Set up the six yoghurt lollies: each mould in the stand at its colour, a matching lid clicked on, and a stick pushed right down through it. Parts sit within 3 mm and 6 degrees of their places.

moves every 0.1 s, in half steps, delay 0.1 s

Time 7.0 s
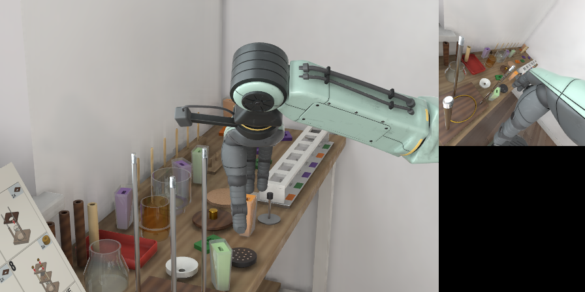C521 R507622500500600500502500600115t519487648i527625649m505626650r484626645e593586485

hold
Rm500498500
Ri497500500m500477498r500488501
Ri495500500m501448482r500451492
Ri493500499m502435455r502430465
Rm502453449r503439438
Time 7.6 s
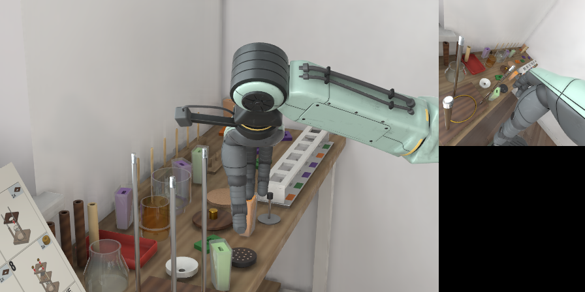C521 R507622500500600500502500600092t519487648i522624649m506573631r483577636e593586485

Rm502479463r504471444
Rm501495486
Rm501498492
Ri500501500m500500494
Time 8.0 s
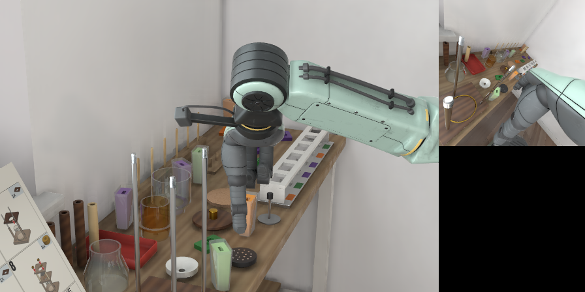C521 R507622500500600500502500600081t520487647i520621650m508552594r487548581e593586485

R505500503500498500500t500503501i500497500
R510498505500492500500t500507501i500494500
R515498510500486500500t500510501i500491500
R523498514500482500500t500511500i500490500
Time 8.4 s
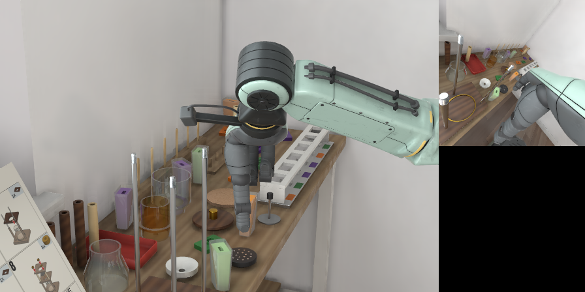C521 R509622500500600500497500600073t520492649i520616650m508553589r487548580e595587486

R531496520500476500500t500510500i500490500
R536496525500470500500t500510500i500489500
R539496526500468500500t500511500i500489500
R541496526500468500500t500512500i500489500
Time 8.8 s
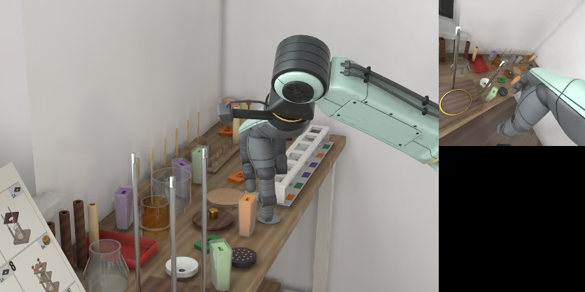C521 R517621506500600500474500597051t520507649i520601650m508553589r487548580e608596490

R541496526500468500500t500511500i500495500
R541496528500468500500t500510500i500495500
R541496526500466500500t500501500i500496500r500500499
R539494526500466500500t500510499i501485498m500500498r500500497
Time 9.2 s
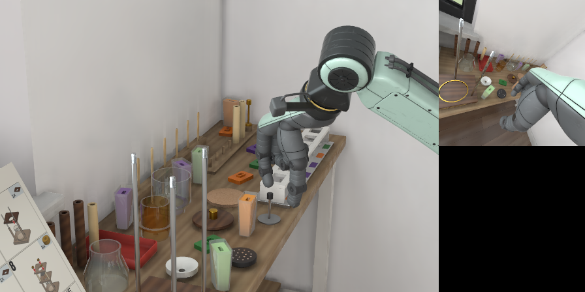C521 R526620512500600500450500587036t520518649i520593650m508553589r487548580e621602495

R539494526500468500500t499500500i500498500m500500501r500500499
R539496526500468500500i499500500m500500501
R536496523500472500500t500499500i499506501
R530496518500476500500r500500501
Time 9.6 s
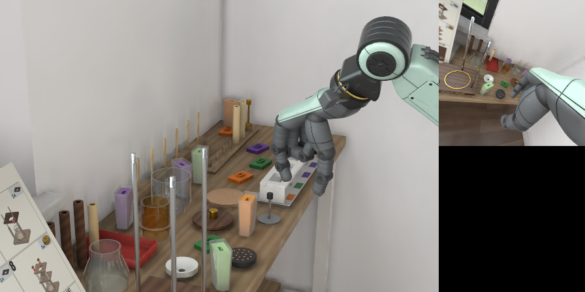C521 R534619517500600500432500574032t519519649i520589650m508553590r487548579e630605498

R521498515500482500500
R515500510500488500500
R508500506500494500500
R503500503
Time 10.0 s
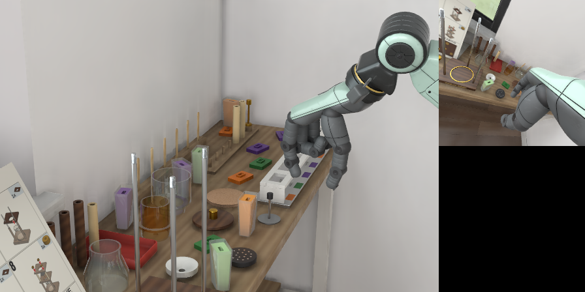C521 R538618520500600500423500564032t519521648i520591650m508553590r487548580e637606499

hold
hold
hold
B502500501
B508500504
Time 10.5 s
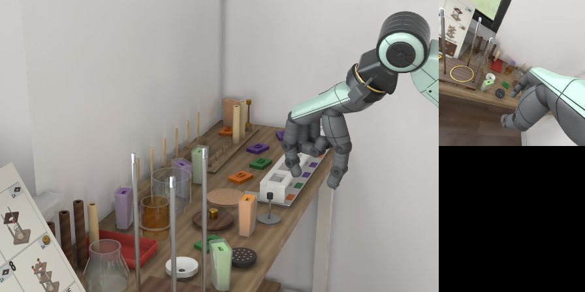C521 R538618520500600500423500564032t519521648i520591650m508553590r487548580e637606499

B517500509
B525500513
B533501517
B540501521
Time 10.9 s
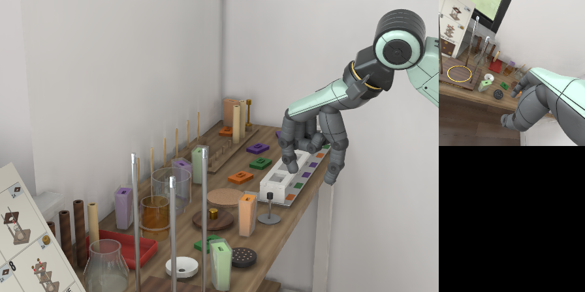C521 R537618526500600500421500561032t519521648i520591650m508553590r487548580e636606510

R500500500 B546501523
B550501525
B554501528
B558502530
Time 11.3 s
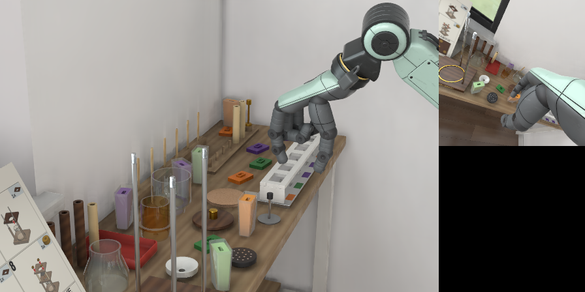C521 R533618539500600500416500555032t519521648i520591650m508553590r487548580e634606530

B560502532
B561502530
B561502530
B559502529
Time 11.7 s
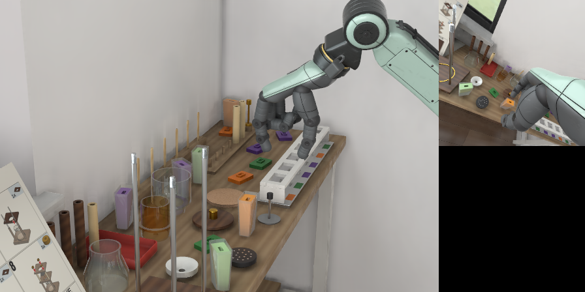C521 R527618554500600500411500546032t519521648i520591650m508553590r487548580e628606555

B556502528
B552501526
B547501523
B541501521
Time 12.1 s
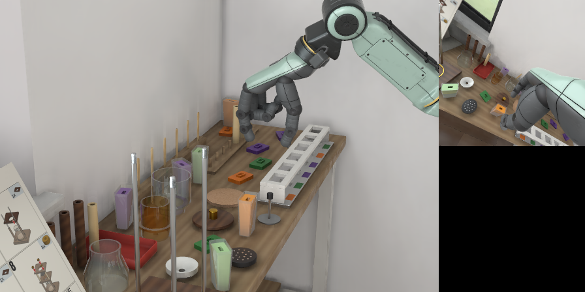C521 R520618567500600500408500539032t519521648i520591650m508553590r487548580e621606576

B535501518
B528501514
B520500510
B511500505
